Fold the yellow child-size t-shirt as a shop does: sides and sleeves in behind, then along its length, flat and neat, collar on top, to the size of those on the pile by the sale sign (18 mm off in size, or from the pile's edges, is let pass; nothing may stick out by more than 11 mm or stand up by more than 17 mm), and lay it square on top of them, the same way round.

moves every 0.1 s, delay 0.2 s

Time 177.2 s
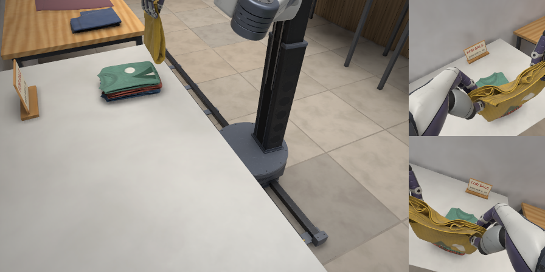C542 R443589542511594468405500468003t515537624i520555625m505554625r487548621l472550609e456565646 L455589505490594533595500532004t515466624i521447626m504448626r487453622l472451609e528566429

R500512500e500512500 L500512500e500512500
R500521500e500519500 L500521500e500519500
R500524500e500522501 L500525500e501522500
R500520500e500519500 L500520500e501518499
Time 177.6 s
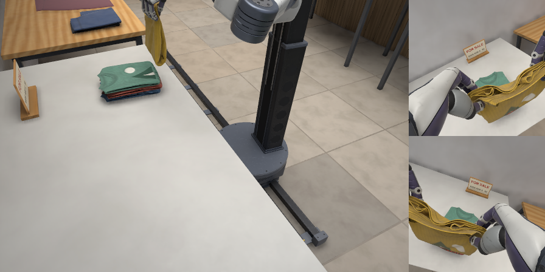C542 R443594542511594468405500468003t515537624i520555625m505554625r487548621l472550609e456570646 L455594505490594533595500532004t515466624i521447626m504448626r487453622l472451609e528570429

R500518500e500518500 L500518500e500518500
R500520500e500520500 L501519500e500520500
R500518500e500520499 L500518500e499520500
R500510500e500513499 L500510500e499513500
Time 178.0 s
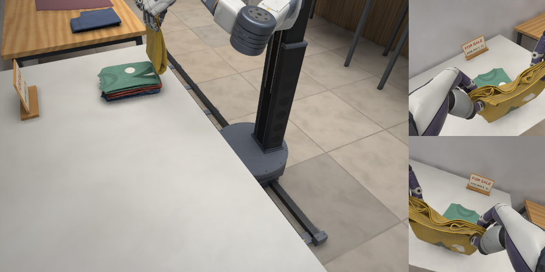C542 R443602542511594468405500468003t515537624i520555625m505554625r487548621l472550609e456576646 L455602505490594533595500532004t515466624i521447626m504448626r487453622l472451609e528576429

hold
hold
hold
R500501500
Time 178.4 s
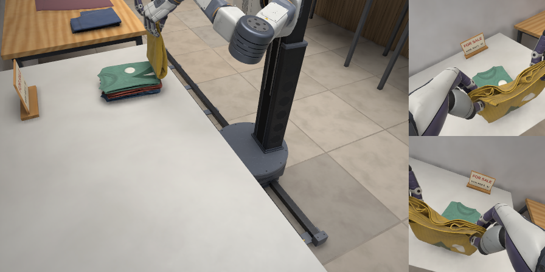C542 R443605542511594468405500469003t515537624i520555625m505554625r487548621l472550609e456581646 L455605505490594533595500532004t515466624i521447626m504448626r487453622l472451609e528582429

hold
R500501500
R503501501500500499500 L503501500500500499500
R505502501500500498500 L505503501501500498500
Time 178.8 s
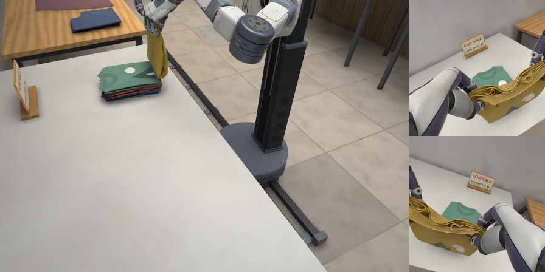C542 R443606542511594468405500468003t515537624i520555625m505554625r487548621l472550609e456581646 L455606505490594533595499532004t515466624i521447626m504448626r487453622l472451609e528582429

R506504502501500497500 L506504502501500498500
R506505501501500497500 L506505502501500498500
R505506501501500497500 L506506501501500497500
R504507501501500497500 L504507500501500496500
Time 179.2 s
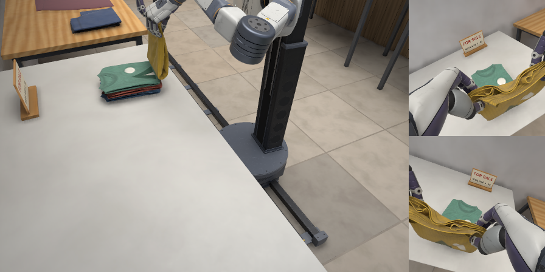C542 R445607542514594469405503468003t515537624i520555625m505554625r487548621l472550609e456582646 L457607506492594534595497532004t515466624i521447626m504448626r487453622l472451609e528582429

R502508501501500497500 L502508500501500496500
R500508500501500496500 L500508500501500497500
R498508499501500496500 L498507500501501497500
R497507499501500497500 L497507499
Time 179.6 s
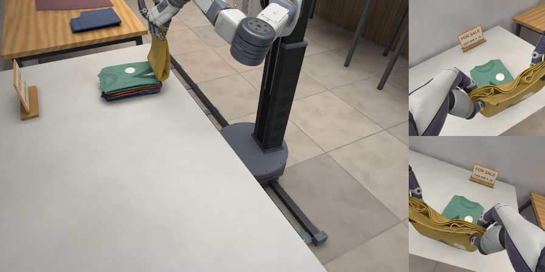C542 R447610543519594470405509469003t515537624i520555625m505554625r487548621l472550609e456583646 L459610506497594535594491532004t515466624i521447626m504448626r487453622l472451609e529584429

R497506499501500498500 L497506499501500498500
R498504499 L498505499
L499502500500500499500
hold
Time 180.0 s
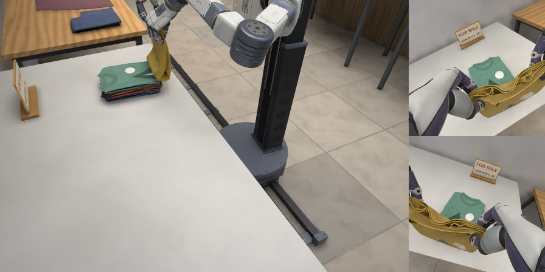C542 R446613542522593471406512469003t515537624i520555625m505554625r487548621l472550609e455584646 L458613506500593536594488531004t515466624i521447626m504448626r487453622l472451609e528585429

hold
hold
hold
R496500499500500499500 L497500499500500499500
R493499498501500498500 L493499498501500498500
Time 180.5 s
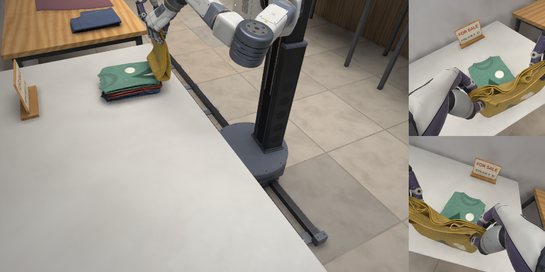C542 R446613542522593471406512469003t515537624i520555625m505554625r487548621l472550609e455584646 L458613506500593536594488531004t515466624i521447626m504448626r487453622l472451609e528585429

R490499497501500497500 L490499496501500497500
R488499496501500496500 L488499496501500497500
R487500496501500496500 L487499496501500496500
R486500495501500496500 L486500495502500496500
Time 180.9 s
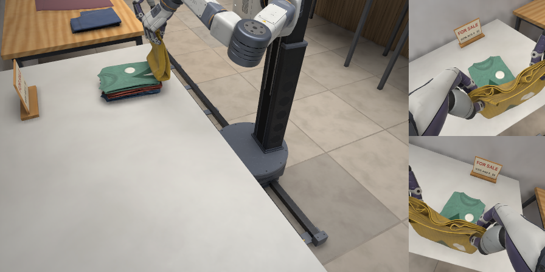C542 R443613541525593472406515469003t515537624i520555625m505554625r487548621l472550609e455584644 L455613505503593537594485531004t515466624i521447626m504448626r487453622l472451609e527585430

R485500495501500496500 L485501495502500496500
R484501495502500495500 L484502495502500495500
R484503495502500494500 L484503494501500494500
R483505495502501494500 L483505494501500494500
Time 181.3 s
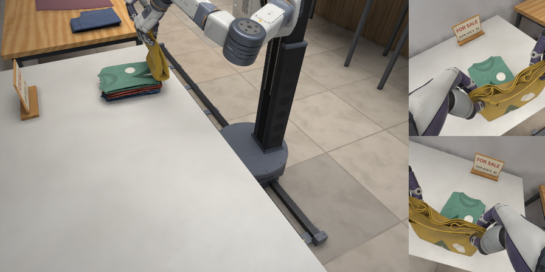C542 R437613539530592474407522469003t515537624i520555625m505554625r487548621l472550609e453584641 L449613503509592539593478530004t515466624i521447626m504448626r487453622l472451609e524585432

R484507494502500495500 L484507495502500495500
R484508495502500495500e496498487 L484508495502500495500
R485509495502500495500 L484508494502499495500
R485509495501500495500 L484509495502499495500
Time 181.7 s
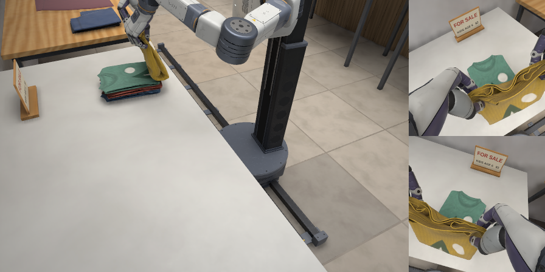C542 R430615537539589477410532470003t515537624i520555625m505554625r487548621l472550609e451585635 L442615500518589542590468529004t515466624i521447626m504448626r487453622l472451609e518586436

R486511495501500495500 L486510495501500495500
R486511496502501496500 L487511496501500496500
R487511496502500496500 L488511496501500496500
R488511496501500497500 L489512496501500496500
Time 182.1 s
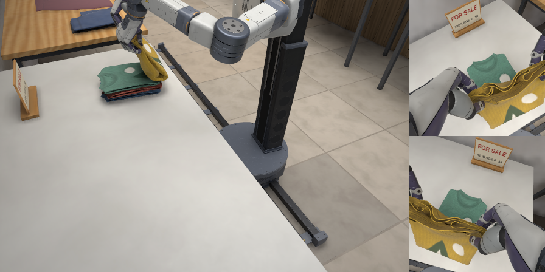C542 R424619535545587479413539471003t515536624i520555625m505554625r487548621l472550609e450586630 L435619498524587544588461529004t515466624i521447626m504448626r487453622l472451609e514587439

R490511496501500497500 L490511496501500497500
R491511497501500497500 L491511497501500498500e496501504
R493510498 L492509498501500498500
R494508498501500498500 L494507498501500498500
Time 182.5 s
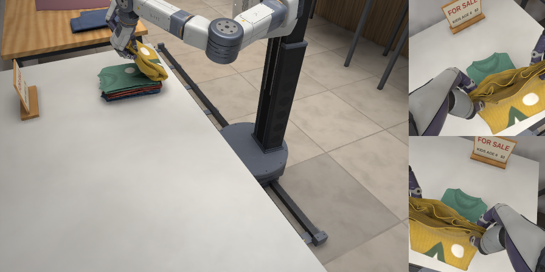C542 R420623533549585480414543471003t515536624i520555625m505554625r487548621l472550609e449587626 L432623497528585545586457528004t515466624i521447626m504448626r487453622l472451609e511589442

L497504499
R499501500
hold
hold
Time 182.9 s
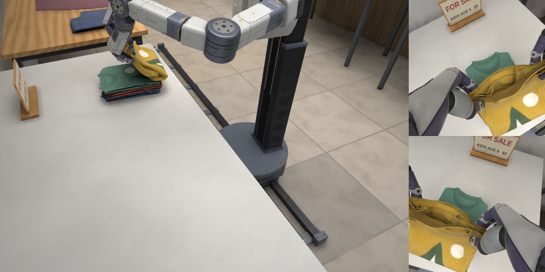C542 R418626533552584481416546472003t515536624i520555625m505554625r487548621l472550609e449589624 L430626496530584546585454527004t515466624i521447626m504448626r487453622l472451609e510589443

hold
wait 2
L499500500
R498500499500500499500 L497500499500500499500
R495500498 L495501499
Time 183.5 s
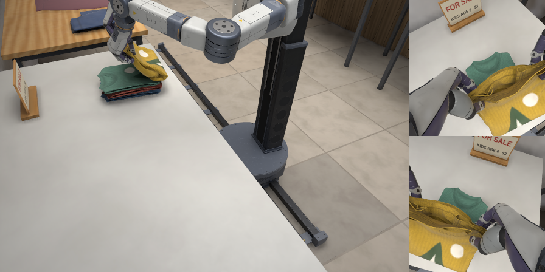C542 R418626533551584481415545472003t515536624i520555625m505554625r487548621l472550609e449589624 L430626496530584546585455528004t515466624i521447626m504448626r487453622l472451609e510589443

R492501497500500498500 L493501498500500498500
R491501497501500497500 L492501497501500497500
R490501497501500497500 L490501497501500497500
R490501496501500498500 L490501496501500498500
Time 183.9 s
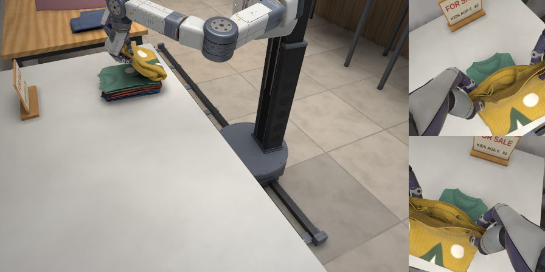C542 R415626532554582482417548472003t515536624i520555625m505554625r487548621l472550609e449589621 L427626496532582547583452527004t515466624i521447626m504448626r487453622l472451609e507589446

R489501497501500498500 L489501496501500498500
R490501496501500497500 L489501496501500497500
R490501497501501497500 L490501497501500497500
R491502497501500498500 L491501497
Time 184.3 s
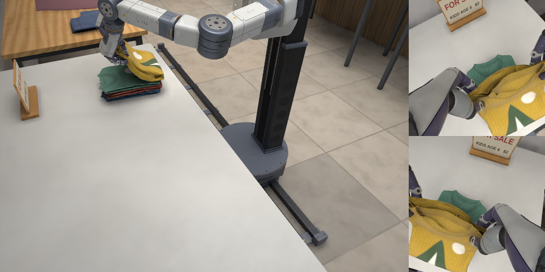C542 R411627531556581483419551473003t515536624i520555625m505554625r487548621l472550609e448588617 L423627494535581548582449526004t515466624i521447626m504448626r487453622l472451609e505589448

R492501498501500498500 L492501498500500498500
R495500497 L494501498
R497500499
L499500499500499500500
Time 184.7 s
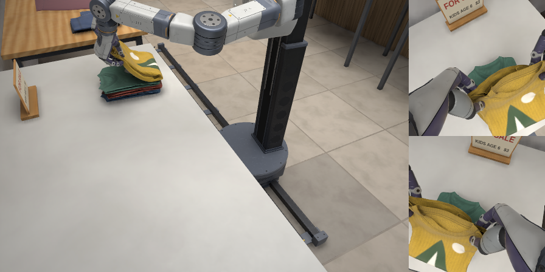C542 R407627529559579484420555474003t515536624i520555625m505554625r487548621l472550609e448588610 L419627493538579548580446526004t515466624i521447626m504448626r487453622l472451609e500588454

hold
R500500500
hold
hold
R498503499 L498503499
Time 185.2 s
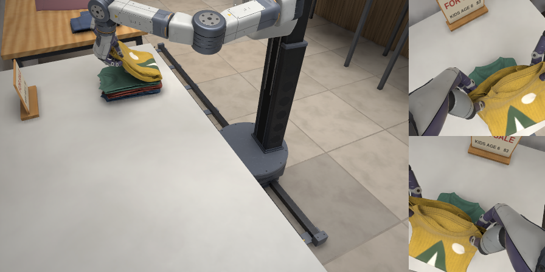C542 R407627529559579484420554474003t515536624i520555625m505554625r487548621l472550609e448588610 L419627493538579549580446527004t515466624i521447626m504448626r487453622l472451609e500588454

R495506498500500499500 L496506499
R493510497 L493510498500500499500
R492512497 L491512497
R491514497 L491515497
R490515497 L491516497500500500500
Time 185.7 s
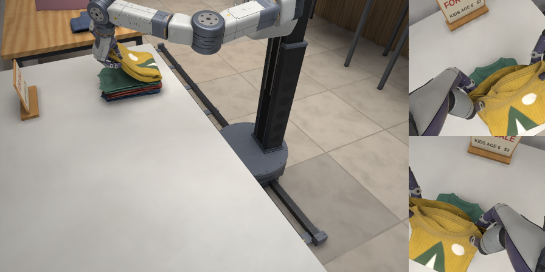C542 R406629529560578484421555474003t515536624i520555625m505554625r487548621l472550609e448588608 L418629492538579549579445527004t515466624i521447626m504448626r487453622l472451609e499588455

R490517496500500499500 L490517496501500499500
R491518496 L490517496
R491518497 L491518497500500500500
R492518497500500501500 L492518497499500501500
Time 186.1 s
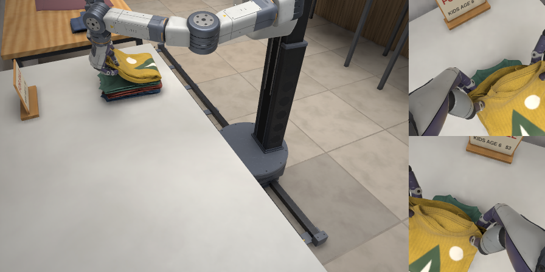C542 R402636527561578484421556473003t515536624i520555625m505554625r487548621l472550609e449591602 L414636491539578549579444526004t515466624i521447626m504448626r487453622l472451609e496591460

R493517497500500502500 L493517497499500502500
R493516497 L494516498499500502500
R495515498500500502500 L494515498
R496513498 L495513498499500501500
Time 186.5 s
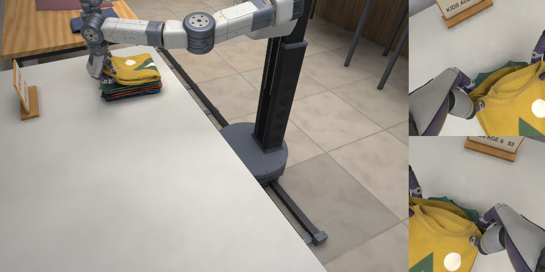C542 R398644526560579484421555473003t515536624i520555625m505554625r487548621l472550609e450594596 L410644489538579549579445526004t515466624i521447626m504448626r487453622l472451609e494594466

R497511499 L496510499
R497508499500501501500 L498508499500500501500
L499505499
hold
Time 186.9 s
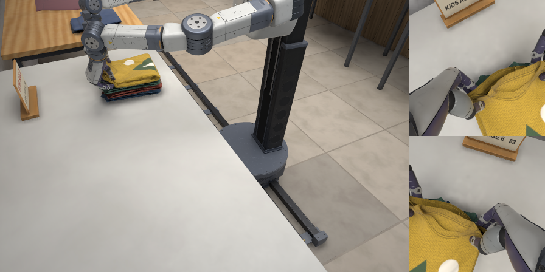C542 R396649525559579484420554473003t515536624i520555625m505554625r487548621l472550609e451596593 L408649489537579548580446527004t515466624i521447626m504448626r487453622l472451609e493596469

R500501500
hold
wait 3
R498498501499499500500t502519493i500488496m500494498 L499498498500500501500t501490497i499506498r500499500
R495497503499499501500t501510496i500496498m500501499r499507501l499506501 L498497495499500502500t500496498i500499499m500497499r500493501l498493501
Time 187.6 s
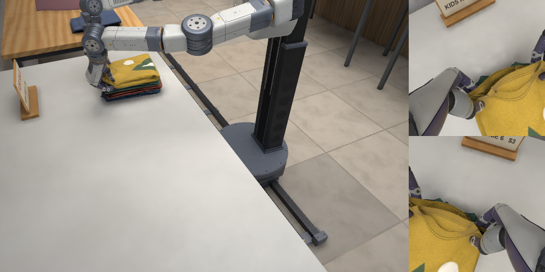C542 R396650525558580483419553474003t515536624i520555625m505554625r487548621l472550609e451596593 L408650489537579548580447526004t515466624i521447626m504448626r487453622l472451609e493596469

R493497503499500502500t500496500i501508500m499510500r500515501l499516501 L497497493499500502500t500505500i500489500m500488500r500486501l498485501
R493498504499501503500t500488501i500515500m500514500r500519501l500519500 L496498492499500502500t500510500i500483500m500487499r499480500l500478500
R492499504499500503500t499486501i500515500m500514500r501512500l501515499 L495499492499500503500t499511500i500485499m500486500r500484499l501484499
R491500504499500503500t499489501i500510500r500509499l501508499 L495499493499500503500i500492499m500492500r500490499
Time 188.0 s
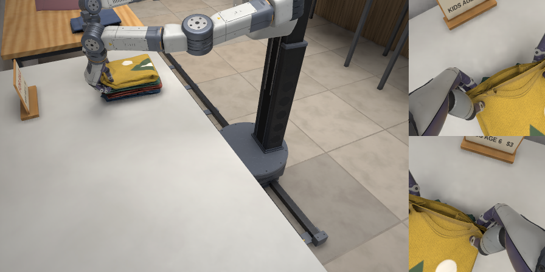C542 R394649526557581483419551473009t516535624i521559625m504560625r487558622l471561611e451596593 L407649487535581548581449527013t516468624i521440626m504440625r487443623l471441610e493596468

Rt500496500i500503500m500503500 Lt500502500i500498500l501497500
Ri500499500 L499500498500500501500
Rt500501500r500501500 Li500501500
Li500501500
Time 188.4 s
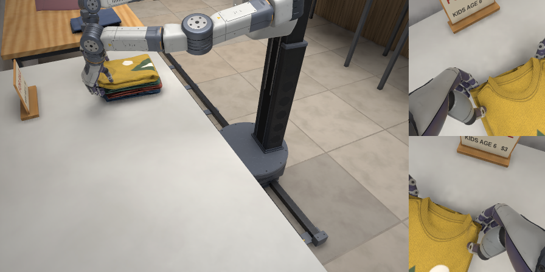C542 R391649527554582482417548472032t515523625i521571625m504570625r487570621l472572609e450595594 L405649484532582547583452527032t515477624i521429625m504430625r487430622l472428609e493595468

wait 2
R499500502 L501500498
R499501506e498497506 L503501494
R499501510 L505502491
R498501512 L506502490
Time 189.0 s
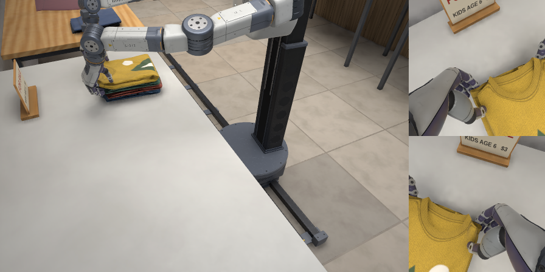C542 R391649528554582482417548472031t515524625i521570625m504570625r487571622l472572609e450595595 L406649483532582547583452527032t515476624i521430625m504430625r487430622l472428610e493595467

R498501514 L507501489e506498487
R498500514500500501500 L507500487
R497500514 L507499487499500501500
R497500514499500502500 L506499488499500502500
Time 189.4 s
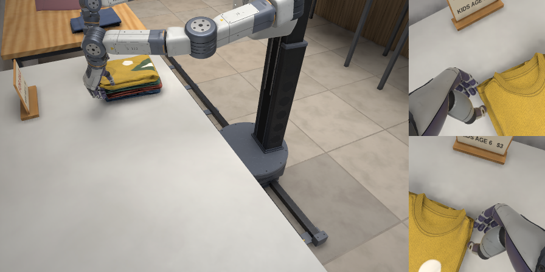C542 R390650534553583482417548472031t515524625i521570625m504570625r487571622l472572609e449595601 L408650478532582547583452528032t515476624i521430625m504430625r487430622l472428610e496595462

R499498512499500503500 L506499489499500503500
R501496510499500503500 L505497492499500504500
R502493507499500503500 L505492496499500504500
R502489505499500504500 L505488497499500504500
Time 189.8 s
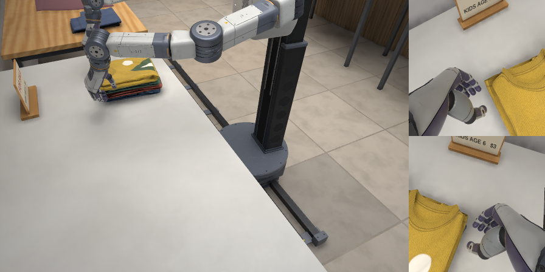C542 R389649538551584481415545472031t515524625i521570625m504570625r487571622l472572609e449596607 L410649474529584545585455528032t515476624i521430625m504430625r487430622l472428610e499596457

R503485504498500504500 L505485498499500504500
R504484504498500504500 L505485499499500504500
R504485503498500504500 L505486501499500504500
R505488502499500504500 L505487502499500504500
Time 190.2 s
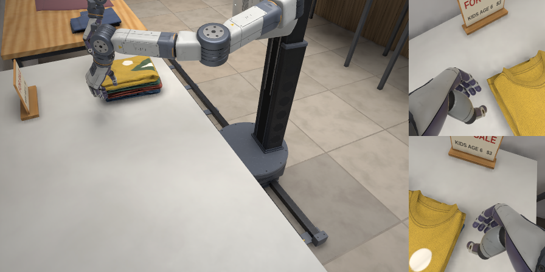C542 R390644540546586479413539471031t515524625i521570625m504570625r487571622l472572609e449595615 L412644473524587544587461529032t515476624i521430625m504430625r487430622l472428610e504595450

R505489501499500504500 L505488503499500504500
R506490500498500505500 L505489504499500504500
R507490500498500505500 L505490504498500505500
R508491500499500504500 L505491505498500505500
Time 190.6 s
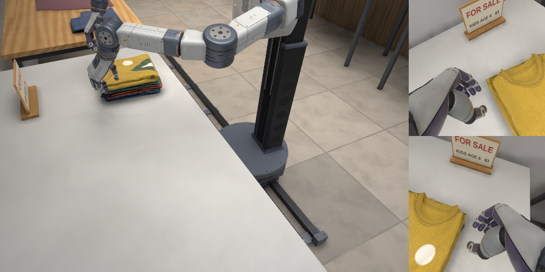C542 R392639541539589477410532470031t515524625i521570625m504570625r487571622l472572609e450594623 L414638474518589542590468530032t515476624i521430625m504430625r487430622l472428610e509594444

R508491499499500503500 L506492505499500504500
R507492498499500503500e502495510 L506492506499500503500
R507493497498499503500e502495510 L505493506499500503500
R507494498499499503500 L504494506499500503500
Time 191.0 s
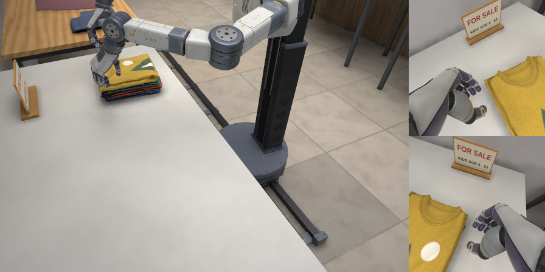C542 R395635540534591475408526470031t515524625i521570625m504570625r487571622l472572609e450593627 L417635476512591540592474531032t515476624i521430625m504430625r487430622l472428610e513593441

R506495498499500503500 L504495505499500503500
R506495497499500503500 L503495506
R505497498 L502497504500500502500
hold
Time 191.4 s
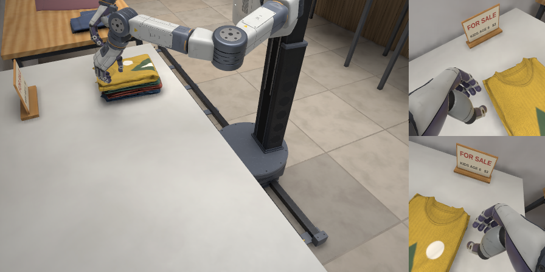C542 R398633539530592474407521469031t515524625i521570625m504570625r487571622l472572609e451592630 L418632478509592539593478531032t515476624i521430625m504430625r487430622l472428610e515593439

hold
R499501500t500499500i500501500m500501500r500501500l500501500 L500501500t500502500i500499500m500499500r501498500l500498500
R499506500499500502500t500487500i500513500m500513500r500513500l500513500 L500506499499500502500t500513500i500487500m500487500r501487500l500487500
R498512501499501504500t500484500i500516500m500515500r500514500l501514500 L500512498498499504500t500515500i500485500m500485500r500486500l500485500
